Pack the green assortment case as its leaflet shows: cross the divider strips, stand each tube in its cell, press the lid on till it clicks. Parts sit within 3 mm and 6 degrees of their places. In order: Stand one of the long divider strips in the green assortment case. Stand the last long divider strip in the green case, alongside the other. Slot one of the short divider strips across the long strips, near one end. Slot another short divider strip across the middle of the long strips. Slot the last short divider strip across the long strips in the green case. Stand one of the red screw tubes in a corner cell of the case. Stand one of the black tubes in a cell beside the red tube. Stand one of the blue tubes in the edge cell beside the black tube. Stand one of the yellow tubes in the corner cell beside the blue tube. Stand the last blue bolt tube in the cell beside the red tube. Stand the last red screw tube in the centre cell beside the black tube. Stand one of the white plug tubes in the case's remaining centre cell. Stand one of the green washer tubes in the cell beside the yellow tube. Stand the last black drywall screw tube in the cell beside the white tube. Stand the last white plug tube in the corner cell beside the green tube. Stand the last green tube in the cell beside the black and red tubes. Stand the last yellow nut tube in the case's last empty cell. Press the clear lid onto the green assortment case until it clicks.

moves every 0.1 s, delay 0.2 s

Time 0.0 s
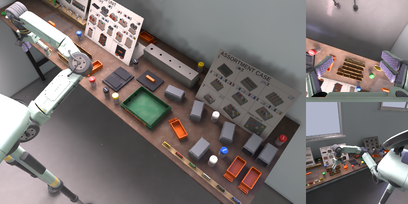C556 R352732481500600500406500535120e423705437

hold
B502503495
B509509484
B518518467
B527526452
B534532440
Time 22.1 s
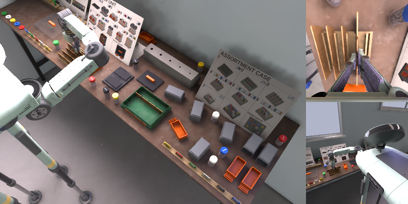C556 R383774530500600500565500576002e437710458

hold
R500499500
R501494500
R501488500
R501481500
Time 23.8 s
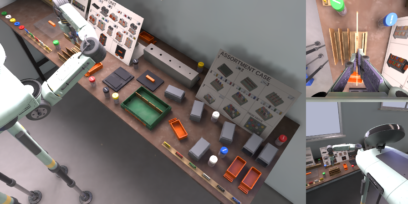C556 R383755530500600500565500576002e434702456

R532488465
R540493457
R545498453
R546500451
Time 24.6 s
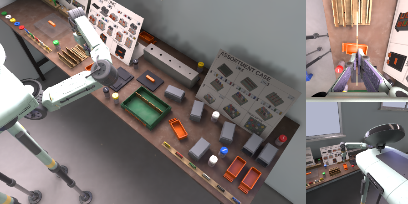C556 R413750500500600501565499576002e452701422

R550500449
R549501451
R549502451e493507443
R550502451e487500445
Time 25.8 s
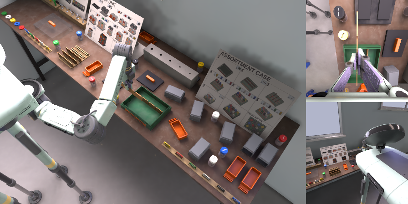C556 R473751440500600501565500576002e445709358

R513519488
R506512496
R502505499
hold
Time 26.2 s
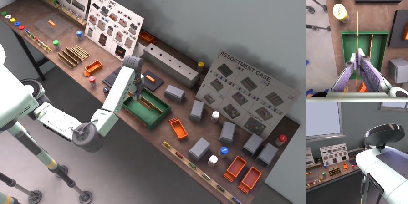C556 R482759432500600500565500576002e443714352

R499500500
R501500499
R506501495
R513503489
R517505486
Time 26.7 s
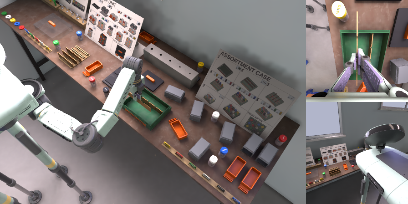C556 R482760432500600500565500576002e443715352

R518506486
R512508491
R506511496
R501513499
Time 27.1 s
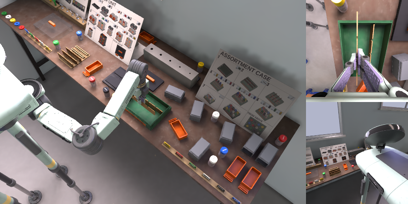C556 R488761427500600500565500576002e442717350

R500512500
R499510500
R499510500
hold
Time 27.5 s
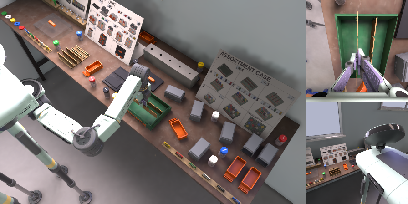C556 R489766426500600500565500576002e442719350

hold
hold
R500504501
R500509502
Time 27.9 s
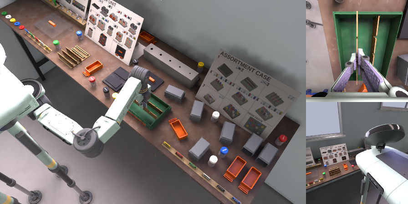C556 R489769425500600500565500576002e442720349

R500511501
R499510500
R499509500
R500507500
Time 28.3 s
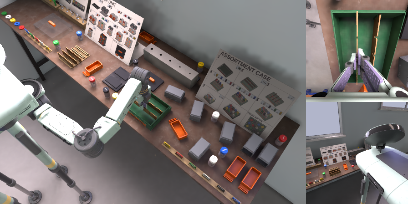C556 R490771426500600500565500576002e442721349

hold
hold
hold
R500501500500499501514
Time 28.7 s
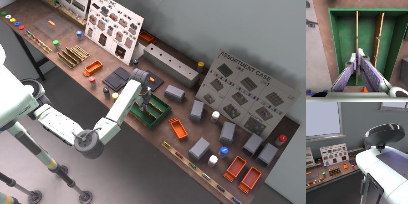C556 R489774425501600500565500576002e442723349

R500500500500499501507
hold
hold
R500499500
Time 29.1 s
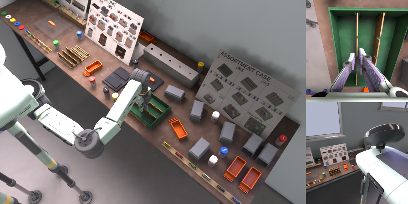C556 R489774425500600499564501577014e443723349

R500497501
R500488500
R500477500
R499463500500500500506
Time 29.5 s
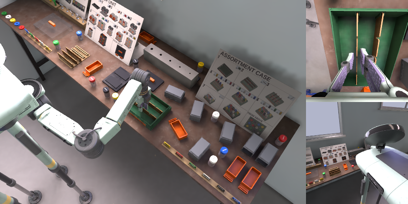C556 R489773426500600500564500577015e443722349

R496456503e496468505
R484454515e495459509
R470461528500501500500e497463513
R458477540
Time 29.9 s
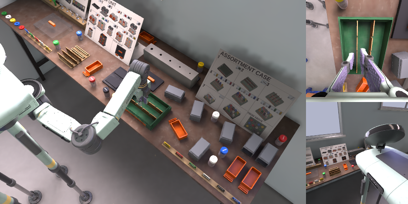C556 R488758426500600500564500577019e442714350

R452492545
R449500547e513497523
R448500547e515498527
R447499548e515494533
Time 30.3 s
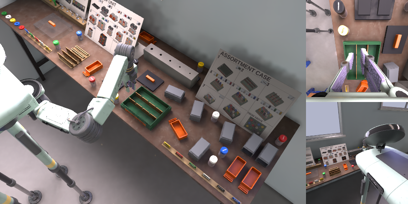C556 R471750442500600499565500576019e442703357

R447499549e512486537
R447500549e511485543
R447500549e513492548
R449500547e515502552
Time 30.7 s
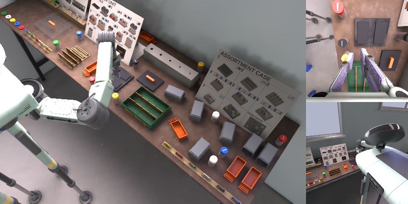C556 R449749462500600499565500576019e447700370

R448500547e515508558
R449501546e508502559
R448501547e504504564
R448500548e499505567
